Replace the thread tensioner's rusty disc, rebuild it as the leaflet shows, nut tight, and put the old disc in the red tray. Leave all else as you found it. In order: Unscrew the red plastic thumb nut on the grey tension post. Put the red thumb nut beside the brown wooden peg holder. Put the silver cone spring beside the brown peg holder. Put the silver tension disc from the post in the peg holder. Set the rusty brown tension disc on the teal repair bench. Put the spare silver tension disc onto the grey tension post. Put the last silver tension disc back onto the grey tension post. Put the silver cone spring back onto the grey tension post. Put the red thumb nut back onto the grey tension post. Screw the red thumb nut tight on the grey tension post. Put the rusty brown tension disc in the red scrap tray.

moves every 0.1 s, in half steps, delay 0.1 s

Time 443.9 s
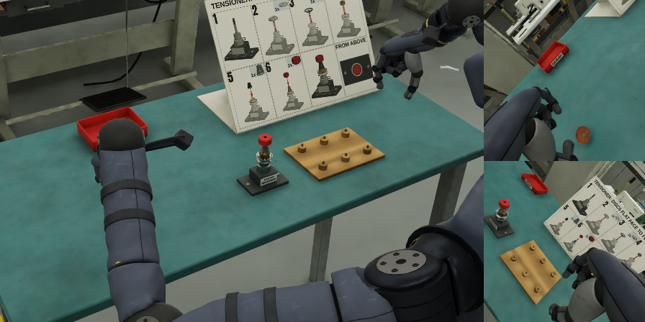C536 R579666553500600500421500562029t515516624i515577625m507543574r490540566l479539560e661664559 L453695498500600500529500404028t516483606i516423607m506456574r491460566l479461560e474679403

L523500474 B518500499
L523500474 B518500500
L523500474 B517500500
L523500474 B517500500
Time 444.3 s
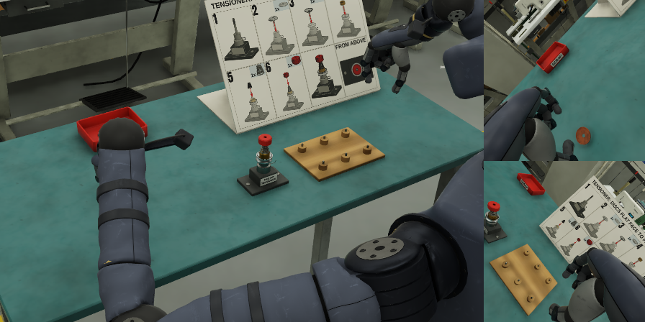C536 R574666559500600500421500562029t515516624i515577625m507543574r490540566l479539560e656664565 L453695498500600501529500404028t516483606i516423607m506456574r491460566l479461560e470679402

L523498474 B517500500
L523500474 B517500500
L522500477 B517500500
L521500475 B517500500
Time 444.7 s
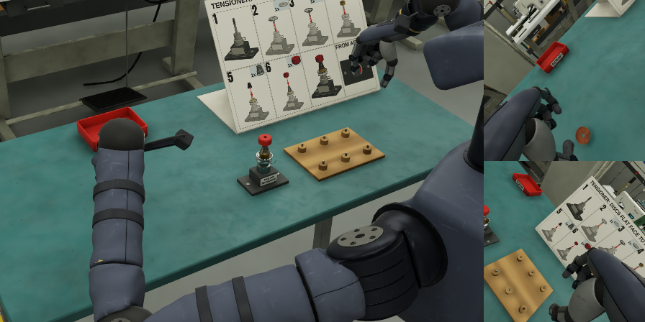C536 R569666565500600500421500562029t515516624i515577625m507543574r490540566l479539560e651664571 L453695498500600500529500404028t516483606i516423607m506456574r491460566l479461560e466679401

L523500474 B517500500
L524500476e505484471 B516500500
L522500477e506488472 B516500500
L520498477e507492474 B516500500
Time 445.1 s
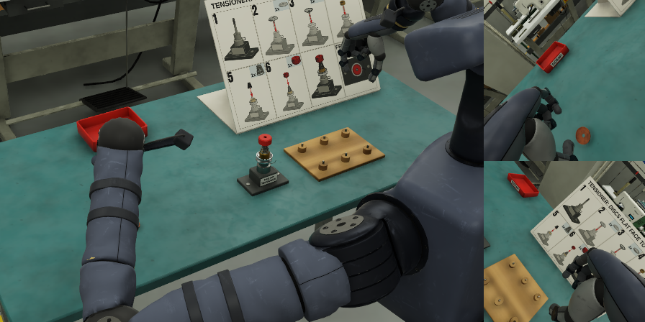C536 R564666570500600500421500562029t515516624i515577625m507543574r490540566l479539560e646664576 L453695498500600500529500404028t516483606i516423607m506456574r491460566l479461560e462677400

L520500477e507490474 B515500500
L520500477 B515500499
L521500478 B515500499
L519500479 B514500500
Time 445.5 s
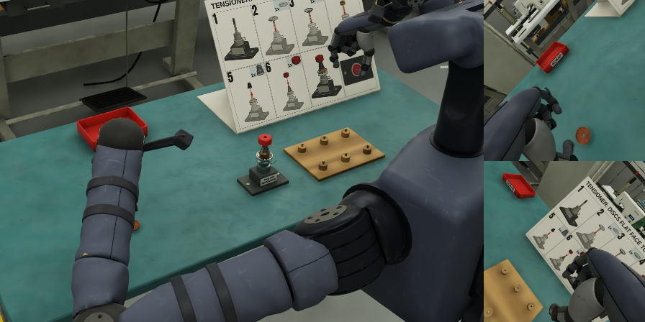C536 R559666575500600500421500562029t515516624i515577625m507543574r490540566l479539560e642664581 L453695498500600500529500404028t516483606i516423607m506456574r491460566l479461560e459674399

L518500481 B513500500
L518498481 B513500500
L518500481 B513500500
L516500482 B513500500
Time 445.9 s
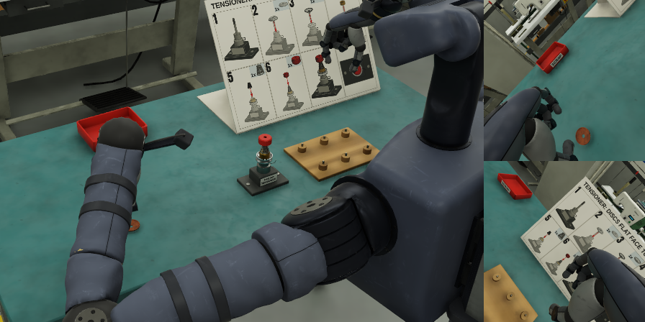C536 R556666580500600500421500562029t515516624i515577625m507543574r490540566l479539560e638664586 L453695498500600500528500404028t516483606i516423607m506456574r491460566l479461560e457672399

L515500483 B512500500
L515500483 B511500500
L515500483 B510500500
L513500484 B510500500
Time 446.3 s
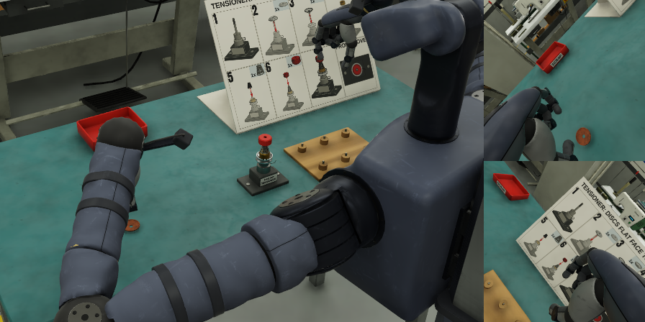C536 R552666584500600500421500562029t515516624i515577625m507543574r490540566l479539560e634664590 L453695498500600500528500404028t516483606i516423607m506456574r491460566l479461560e455669398

L513500487 B509500500
L511500488 B509500500
L511498488 B508500500
L510498490 B507500500
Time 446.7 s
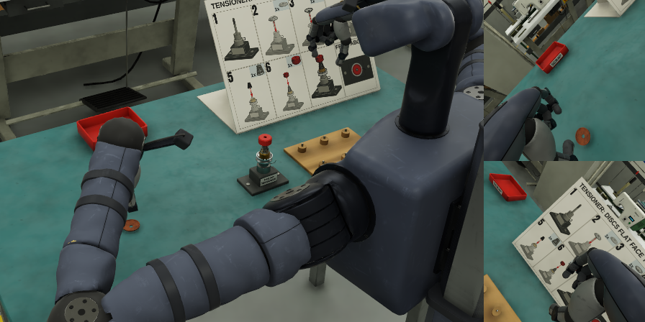C536 R549666587500600500421500562029t515516624i515577625m507543574r490540566l479539560e632664593 L453695498500600500528500404028t516483606i516423607m506456574r491460566l479461560e454667397

L510500490 B506500500
L508500491 B506500500
L507500492 B505500500
L505500493 B504500500
